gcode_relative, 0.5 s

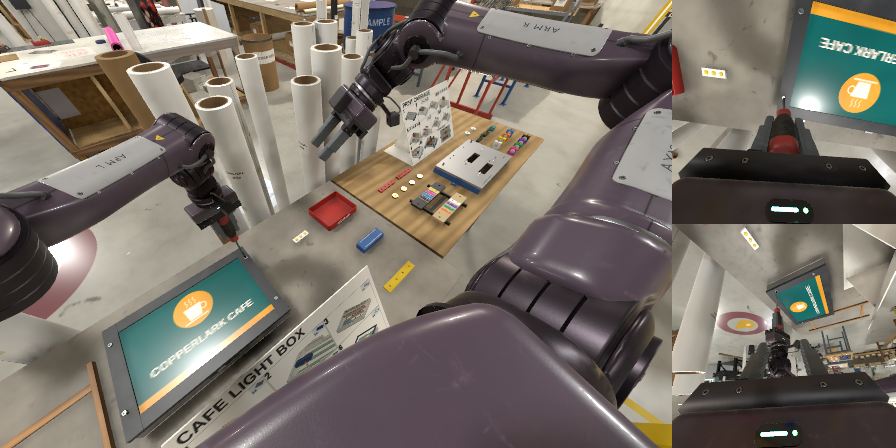R 511 -248 1310, 16 69 -71, -97 23 0, 47. L 603 7 1088, 0 -1 -100, -28 96 -1, 29. Base. Head -32 50. Camera 122 -44 1581, 54 -34 -77, -53 -85 0

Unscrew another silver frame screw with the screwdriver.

T1 G91 G1 X-0.1 Y0.1 Z0.0
T2 G91 G1 X0.2 Y-0.1 Z7.9 A0.0 B-0.2 C-7.4 S0.3
